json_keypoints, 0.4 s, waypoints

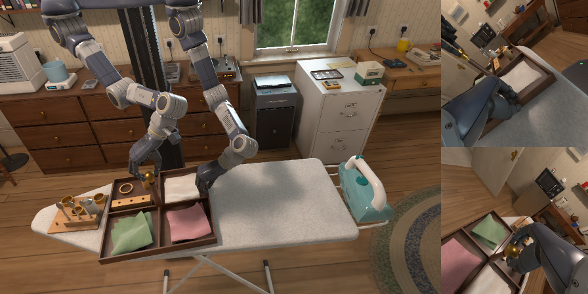R 518 62 1065, 0 0 -100, 33 -94 0, 27, tips 15 27 124, 24 69 125, 6 69 125, -10 43 56, -22 41 51. L 446 233 906, 0 -14 -99, 1 99 -14, 1, tips 15 -40 124, 21 -55 126, 4 -55 126, -13 -54 122, -28 -51 108. Base. Camera 1123 263 1649, -77 3 -64, 8 100 -5
{"right": {"points": [518.4, 61.0, 1184.7, 510.6, 83.6, 1064.8, 526.3, 39.5, 1064.6], "thumb": [15.4, 27.4, 123.8], "index": [23.6, 68.9, 125.2], "middle": [6.1, 69.4, 124.6], "ring": [-10.1, 42.6, 55.8], "little": [-21.8, 41.4, 50.7]}, "left": {"points": [445.7, 249.2, 1024.7, 446.0, 243.0, 904.4, 445.9, 222.7, 907.2], "thumb": [15.3, -39.7, 124.4], "index": [21.3, -55.5, 126.4], "middle": [3.9, -55.0, 125.5], "ring": [-13.3, -54.3, 121.9], "little": [-27.6, -51.1, 108.5]}, "base": [0.0, 0.0, 0.000]}

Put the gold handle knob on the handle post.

{"right": {"points": [518.0, 60.7, 1180.3, 512.9, 76.1, 1060.4, 523.3, 46.5, 1060.2], "thumb": [16.5, 44.4, 118.8], "index": [22.7, 59.5, 123.0], "middle": [6.0, 61.5, 121.7], "ring": [-10.0, 42.6, 55.7], "little": [-21.1, 40.6, 51.5]}, "left": {"points": [445.8, 249.5, 1024.6, 446.1, 242.9, 904.3, 446.0, 223.1, 907.1], "thumb": [13.7, -59.6, 116.5], "index": [20.0, -40.4, 120.3], "middle": [4.4, -50.9, 124.1], "ring": [-13.2, -53.3, 121.5], "little": [-27.1, -50.6, 108.5]}}
